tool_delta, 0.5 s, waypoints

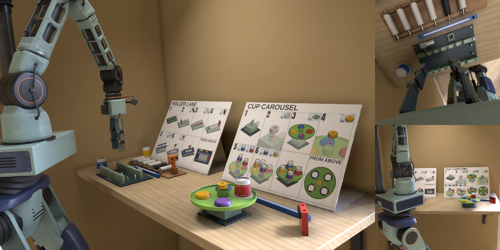R -296 246 1298, 0 100 -1, 55 0 -83, 58. Base. Camera 1171, -1 14 99, 100 7 0

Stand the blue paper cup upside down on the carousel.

R477345528501500478500 B500500500
